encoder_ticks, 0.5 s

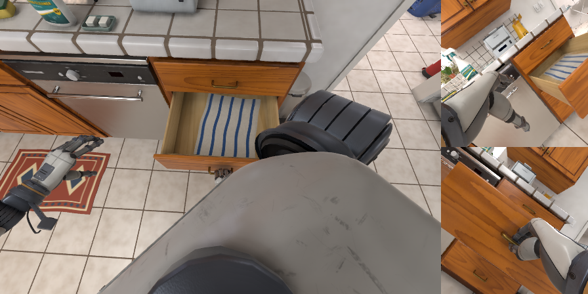R joints -16 4 -65 48 -90 -101 143, 205 -134 591, 64 -40 -66, 56 -35 75, 0, tips 16 44 123, 20 53 125, 5 46 123, -12 47 119, -27 54 108. L joints 69 58 -108 78 11 41 53, 471 156 793, 24 -52 -82, -34 75 -57, 96, tips 15 12 123, 21 -106 124, 4 -106 125, -13 -107 122, -28 -104 102. Torso joints 515. Camera 83 -38 1281, 28 -25 -93, -67 -75 0
1869,2089,1309,2595,1021,903,3670,0,16,44,123,20,53,125,5,46,123,-12,47,119,-27,54,108,2833,2711,819,2937,2172,2519,2656,96,15,12,123,21,-106,124,4,-106,125,-13,-107,122,-28,-104,102,515

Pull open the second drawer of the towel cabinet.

1851,2044,1292,2542,1002,873,3686,0,18,72,108,19,36,117,5,41,120,-12,48,119,-27,54,108,2831,2711,819,2937,2173,2520,2654,96,15,12,123,21,-106,124,4,-106,125,-13,-107,122,-28,-104,102,516
